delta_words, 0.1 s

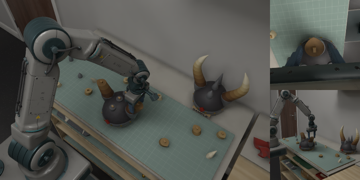R 23 861 562, 0 100 0, -60 0 -80, 62. Base. Camera 1042, 1 80 60, 100 -2 0

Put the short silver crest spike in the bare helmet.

R left 2 up 6 away 2 tipaway 0 B500500500
